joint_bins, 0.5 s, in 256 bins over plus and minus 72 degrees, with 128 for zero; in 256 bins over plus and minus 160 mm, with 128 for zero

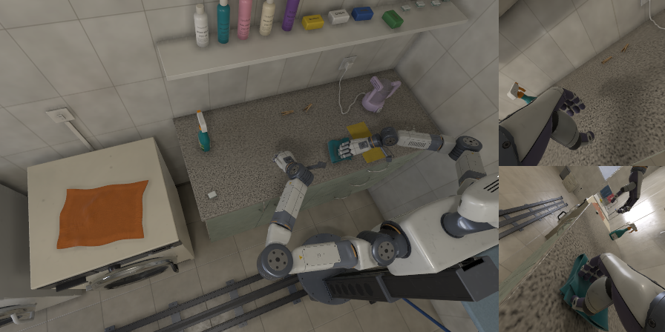R joints 67 48 -86 105 89 -38 -45, 512 -78 26, 26 11 -96, 0 99 12, 40, tips 15 19 124, 21 74 126, 4 74 125, -12 75 121, -27 77 109. L joints 110 81 -113 126 60 -54 57, 500 313 162, 8 -11 -99, -100 0 -9, 47, tips 15 -15 125, 21 -78 125, 4 -78 125, -13 -78 122, -28 -80 109. Torso joints 753. Base. Camera 123 729 1196, 37 -23 -90, -34 -94 10

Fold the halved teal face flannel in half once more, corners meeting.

127 129 129 128 130 129 125 79 127 132 128 129 124 127 128 123 128 128 123 128 128 123 128 128 128 128 128 128 128 128 127 128 128 128 128 128 128 128 128 128 128 128 128 128 128 128 128 128 128 128
